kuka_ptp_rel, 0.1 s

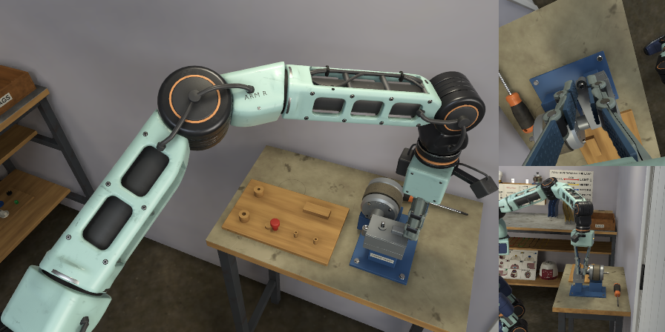R joints 22 65 -66 67 57 79 33, 408 -497 116, 0 -2 -100, -92 40 0, 17. Torso joints 330. Base. Camera -95 -310 773, 69 15 -71, 14 -99 -8

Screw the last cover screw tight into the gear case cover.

PTP_REL {A1 0.05, A2 -0.39, A3 0.71, A4 0.37, A5 -0.52, A6 -0.51, A7 -12.72}
GRIP(22.4)
